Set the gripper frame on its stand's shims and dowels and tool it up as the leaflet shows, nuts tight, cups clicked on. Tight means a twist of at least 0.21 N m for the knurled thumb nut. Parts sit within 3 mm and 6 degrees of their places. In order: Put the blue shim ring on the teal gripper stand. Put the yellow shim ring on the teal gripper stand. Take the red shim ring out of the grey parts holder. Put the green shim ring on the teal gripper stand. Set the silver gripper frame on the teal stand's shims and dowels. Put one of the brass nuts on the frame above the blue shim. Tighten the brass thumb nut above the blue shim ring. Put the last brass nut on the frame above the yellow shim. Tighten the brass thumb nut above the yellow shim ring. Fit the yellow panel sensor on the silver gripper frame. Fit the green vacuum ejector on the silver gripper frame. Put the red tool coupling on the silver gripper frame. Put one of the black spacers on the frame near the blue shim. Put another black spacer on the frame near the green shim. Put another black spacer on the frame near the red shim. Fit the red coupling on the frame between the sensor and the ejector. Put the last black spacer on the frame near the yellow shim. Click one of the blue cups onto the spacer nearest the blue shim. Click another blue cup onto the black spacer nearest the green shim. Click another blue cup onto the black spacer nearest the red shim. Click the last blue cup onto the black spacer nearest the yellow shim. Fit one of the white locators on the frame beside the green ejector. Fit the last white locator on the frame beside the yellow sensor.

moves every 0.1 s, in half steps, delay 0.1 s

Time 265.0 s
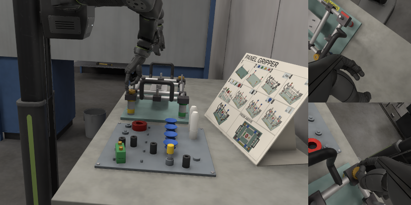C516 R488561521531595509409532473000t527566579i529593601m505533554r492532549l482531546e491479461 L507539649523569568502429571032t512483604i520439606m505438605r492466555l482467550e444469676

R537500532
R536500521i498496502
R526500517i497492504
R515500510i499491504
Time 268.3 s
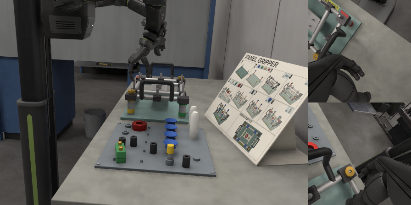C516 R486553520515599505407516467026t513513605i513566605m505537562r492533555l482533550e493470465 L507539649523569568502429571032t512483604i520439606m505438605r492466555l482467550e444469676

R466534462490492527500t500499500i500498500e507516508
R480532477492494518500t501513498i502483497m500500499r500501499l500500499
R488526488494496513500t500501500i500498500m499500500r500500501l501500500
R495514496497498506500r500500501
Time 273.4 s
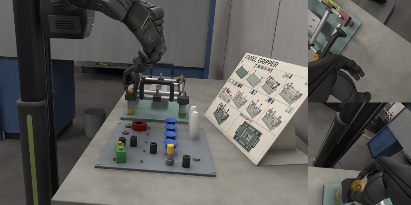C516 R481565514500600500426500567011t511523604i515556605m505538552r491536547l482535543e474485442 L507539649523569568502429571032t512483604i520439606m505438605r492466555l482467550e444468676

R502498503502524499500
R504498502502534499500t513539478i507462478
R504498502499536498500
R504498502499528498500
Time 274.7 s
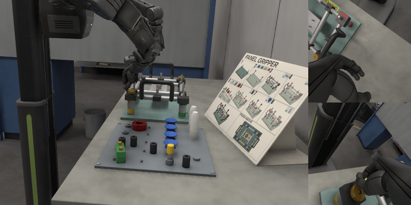C516 R478565515499600500442500581000t523555590i514545602m505538552r491536547l482535543e470486439 L507539649523569568502429571032t512483604i520439606m505438605r492466555l482467550e444468676

Ri506474481
Ri505475482
R509498492t494496504i504479485m500500499r500501499l500501499
Rt493489508i502485491m500501498r500501498
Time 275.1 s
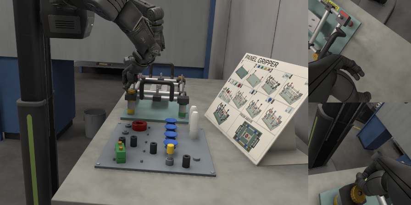C516 R478565516498600500442499581000t523555590i515544601m505538552r491536547l482535543e470486439 L507539649523569568502430571032t512483604i520439606m505438605r492466555l482467550e444468676

Rt495485509i501490494m500500498
R508492493t492480511i499497497m500499501r500499501l500499501
R508488493t491470513i497510501m500497504r500498504l501498504
R507482496t495467510i498520502m500499508r500498507l501497505
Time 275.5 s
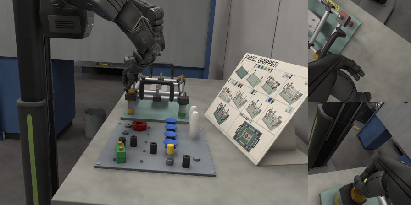C516 R478565515499600500442499581000t522547595i514547602m505538551r492536546l482536542e470486438 L507539649523569568502429571032t512483604i520439606m505438605r492466555l482467550e444468676

R506482499t494466508i497520502l500499504
R506482499t491465505i498514501m500500505l500499503
R502484499t491475501i500504501m500500505r500500502
R497482499t495495500r500500502
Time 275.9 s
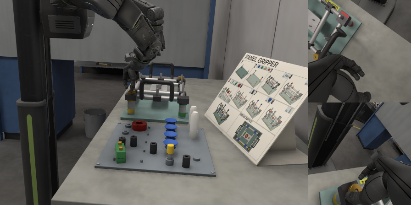C516 R480562515499600500442500582026t517513606i511567604m505537559r492534552l482533547e469485438 L507540649523569568502429571032t512483604i520439606m505438605r492466555l482467550e444468676

R495482499500498500500t498505500i501498501l500500501
R495486499500490500500t500509499r500500502l500500501
R499494498500482500500l500500501
R505502497500482500500i500499500l501500501
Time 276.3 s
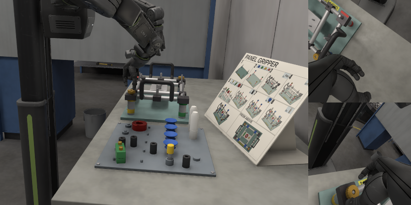C516 R479559514499600500441499581029t513510605i512566605m505536562r492534554l482533549e468484437 L507539649523569568502429571032t512483604i520439606m505438605r492466555l482467550e444468676

R514508496t500501500
R516514495t500501500i501499500
R516518495
R510522497
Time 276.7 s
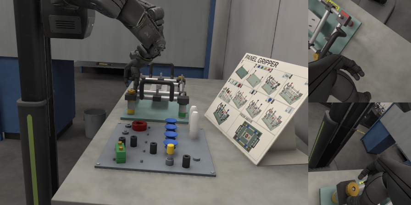C516 R482561514499600500435499576025t513513604i512566605m505536562r492534555l482533550e470485439 L507540649523569568502429571032t512483604i520439606m505438605r492466555l482467550e444468676

R503522498i500499500
R500516500
hold
hold
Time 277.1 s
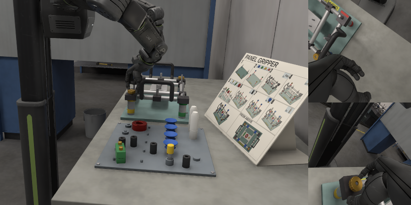C516 R483564514499600500435499576025t513513604i513566605m505536562r492534555l482533550e472486440 L507539649523569568502429571032t512483604i520439606m505438605r492466555l482467550e444468676

Rt500502500i500499500
Rt500505500i500500501
Ri500500501
Rt499504500i500499500
R497500499t499504500i500499499
hold
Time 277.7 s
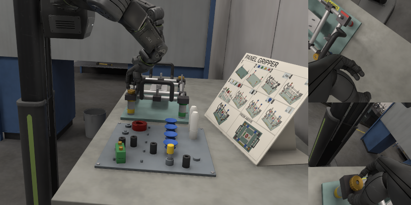C516 R483565514499600500435499576021t513518604i513567606m505536562r492534555l482533550e472486440 L507539649523569568502429571032t512483604i520439606m505438605r492466555l482467550e444468676

Rt500504500
Rt500504500
Rt500504500
Rt500504500
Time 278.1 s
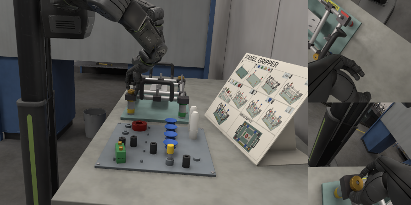C516 R483565514499600500435499576016t513523604i513567605m505536562r492534555l482533550e472486440 L507539649523569568502429571032t512483604i520439606m505438605r492466555l482467550e444468676

Rt500503500
Rt500503500
Rt500503500
Rt500503500
Rt500502500
Rt501513495i501485498m500500499r500500499
Rt503527487i503470492m500500497r500500497l500500498
Rt506538476i506459482
R497498499500502500500t506537477m500500497
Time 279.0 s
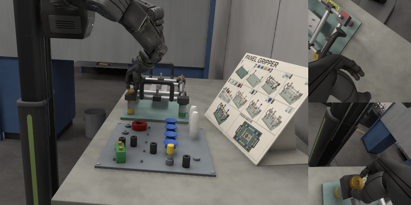C516 R483565514499600500435499576009t512529604i512565605m505536561r492534554l482533549e472486440 L507539649523569568502429571032t512483604i520439606m505438605r492466555l482467550e444468676

R497498499500516500500t506537477i507459482m500500497r500500498l501500498e491496493
R496498498500534500500r500500498
R495498499500550500500m500500497r500500498l501501498
R495498499500556500500
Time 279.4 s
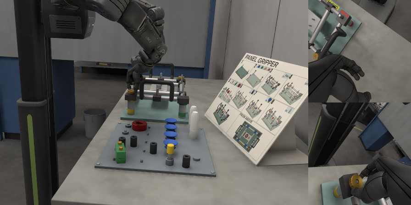C516 R483565514499600500441500581007t513531603i513564605m505536557r492534552l483533547e470486439 L508540649523569568503429571032t512483604i520439606m505438605r492466555l482467550e444468676

R495498499502542499500i506459481m500500497r500500498l500500498
hold
hold
R498498501500502500500t509530483i504465486m500501498r500501498l500501499
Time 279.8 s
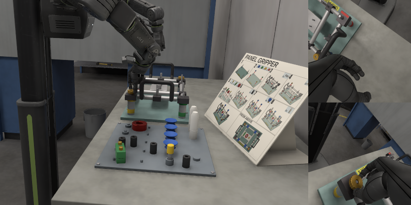C516 R483565514499600501464499593006t509531603i513564605m505537554r492534550l483533545e465486435 L507539649523569568502429571032t512483604i520439606m505438605r492466555l482467550e444468676

Rt509523489i503473492l500501499
Rt508516494i501481496r500501498l500501499
Rt506513495i500485497
Rt502506498i500494499r499500500
Rt499501500i501500500m500500501r500500501l500500501
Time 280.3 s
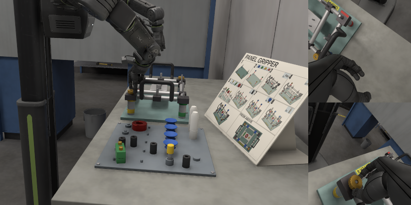C516 R483565514499600501464499593008t510530604i513564605m505537552r492535547l482534543e464486435 L507539649523569568502429571032t512483604i520439606m505438605r492466555l482467550e444468676

R497498499t499500500i501501500
Rt500499500i501501500
Rt500499499i500502500
Rt501495499i500505500r500499501
Rt502487500i499506500m500499504r500498502l500500502
Ri499504500m500500505r500498503l500500503
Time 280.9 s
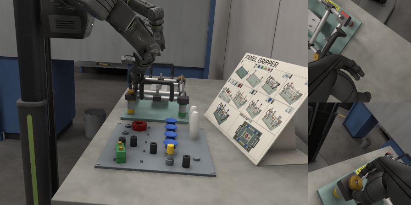C516 R483565514499600501465499593015t510525603i514569605m505537553r492534549l482534544e464486435 L507539649523569568502429571032t512483604i520439606m505438605r492466555l482467550e444468676

Rt502491501i499500500m500500505r500500505l500499503
R497500499500498500500i499497500m500500505r500501503
R497500499500484500500i499496500r500501503l500500501
R498500501500466500500i500496500m500500503l500500501e532494518
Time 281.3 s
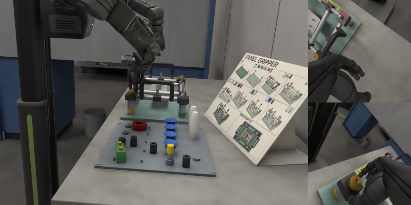C516 R483565514499600501464499593026t512515604i513570605m505537559r492533553l482533547e464486435 L507539649523569568502429571032t512483604i520439606m505438605r492466555l482467550e444468676

R498498501500450500500t501500500i500496500r500500502l500500501
R500498500500444500500m500500501l501499502
R497498499500458500500
Ri500497500
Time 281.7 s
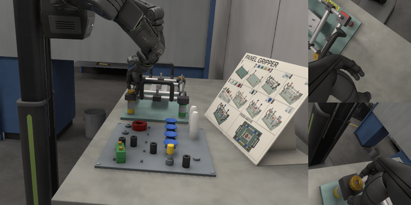C516 R483565514499600500439499579025t512514604i512567605m505537562r492534555l482533549e471486439 L507540649523569568502429571032t512483604i520439606m505438605r492466555l482467550e444469676

Rl500500501
hold
Rt500501500i500499500
Rt500504500
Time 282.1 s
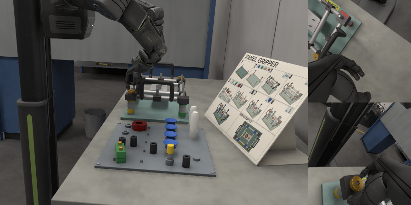C516 R483565514499600500435499576024t513514604i512566605m505537562r492534555l482533550e472486440 L507539649523569568502429571032t512483604i520439606m505438605r492466555l482467550e444469676

Ri501500500
Rt500504500
Rt500504500
hold
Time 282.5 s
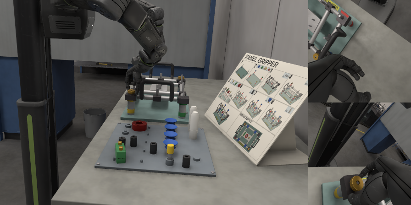C516 R483565514499600500435499576020t513520604i513567605m505537562r492534555l482533550e472486440 L507539649523569568502429571032t512483604i520439606m505438605r492466555l482467550e444469676

Rt500503500
Rt500503500
Rt500503500
Rt500503500
Rt500503500
Rt500503500
Rt500503500
hold
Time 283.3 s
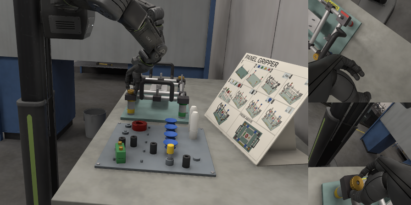C516 R483565514499600500435499576013t513526604i513567605m505537562r492534555l482533550e472486440 L507539649523569568502429571032t512483604i520439606m505438605r492466555l482467550e444469676

Rt500503500
hold
Rt500501500
Rt501512496i501485498m500500499r499500499l500500499
Rt503527487i503469491m500500497r500500497l500500498
Rt505538476i505458481
R497500499500502500500i506460482m500500497l501500498
R497498499500516500500t506537477i506459481m500500497r500500498l501501498
R497498499500534500500r500500498
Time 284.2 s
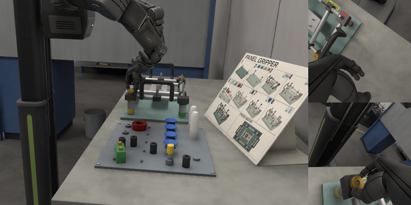C516 R483565514499600500436499576008t513530604i513565605m505537559r492534553l482533548e472486440 L507539649523569568502429571032t512483604i520439606m505438605r492466555l482467550e444469676

R497498499500548500500m500500497r500500498l500500498
R498498501500554500500
R500498500500542500500t509537477m500500498r500500498l500500498
R501498502m500500498r499500498
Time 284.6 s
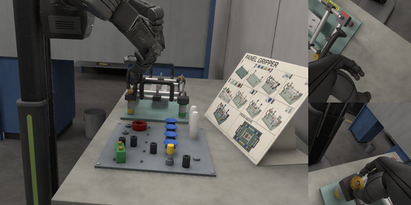C516 R482565513498600500458499591008t508530603i515564605m505537556r492534551l482533546e466486436 L507539648523569568502429571032t512483604i520439606m505438605r492466555l482467550e444469676

Rt513536477m500500498r499500498l500501498
hold
Rt514537477m500501499r500501499
R498498501500502500500t512535478i504461483m500501499r500501499l500501499
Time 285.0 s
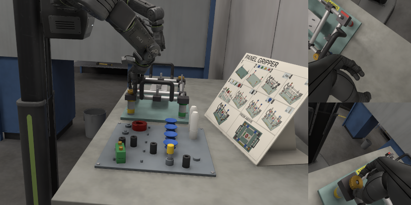C516 R483565514498600501464499593007t510531603i514564605m505537554r491534548l482534544e465486435 L508540649523569568503429571032t512483604i520439606m505438605r492466555l482467550e444469676

R496498500499510498500t511536477i505460482
R495498499500520500500r500501499
R495498499500528500500
R496498500500530500500
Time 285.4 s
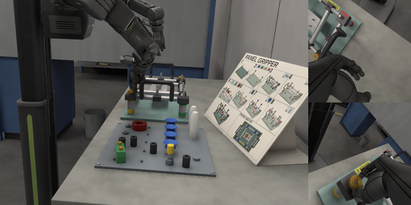C516 R483565514499600501473499596007t510531603i513563605m505538553r492535547l482535543e463486434 L507539649523569568502429571032t512483604i520439606m505438605r492466555l482467550e444469676

R496498500500524500500
R488498500i507465483r500501500
Rt507533478i507466482
Rt505518489i506470483
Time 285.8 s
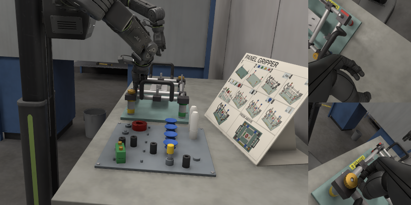C516 R485565515499600501484499599000t512550595i513552603m505538552r492536547l482535543e461486433 L508540649523569568503430571032t512483604i520439606m505438605r492466555l482467550e444469677

hold
Ri506468482
R489500493t507518487i507467480
R496498493t507519486i507466480
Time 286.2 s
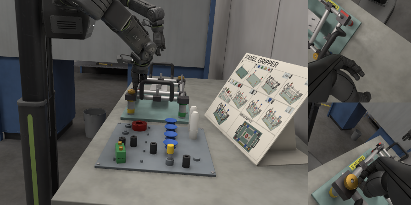C516 R485564515500600501484499599000t510551596i513554604m505539553r492536547l482535543e461486433 L508540649523569568503430571032t512483604i520439606m505438605r492466555l482467550e443469677

R503494494
R508490493
R508482493t505509494i505473487m500498502r500500501l500500501
R504478495500498500500t502486505i501492498m500499503r500500503l501498502
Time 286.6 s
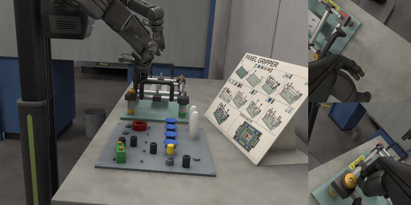C516 R486563514499600501484499599000t511550597i514552604m505539553r492536547l482535543e461485433 L507539649523569568502429571032t512483604i520439606m505438605r492466555l482467550e444469676

R501476497500494500500t501467507i499510501m500499505r500499505l500499504
R497476499500486500500t502467506i499514501m500499508l500499503
R496482500500474500500l500499502
R496490500500464500500i499507501r500500502l500500501
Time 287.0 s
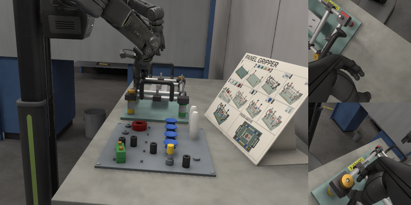C516 R486559513499600501479499598015t512521604i513561605m505537559r492535552l482533547e461485433 L507539648523569568502429571032t512483604i520439606m505438605r492466555l482467550e444469676

R496498500499456498500m500500502l500500501
R494500501499454498500r500500502l500500501
R493500500499452498500l500500501e537498523
R493500500500452500500l500500501
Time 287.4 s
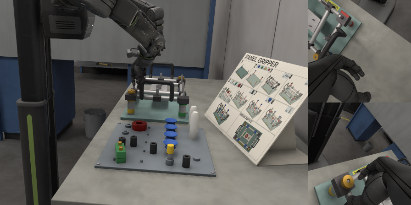C516 R485559514499600500451500587024t513514604i512565606m505537562r492535554l482533548e466485436 L507539649523569568502429571032t512483604i520439606m505438605r492466555l482467550e444469676

R493502500500452500500r500499501l501500501
R493502500500452500500r500499501l501500502
R493500500500452500500
R493500500499452498500e534498526
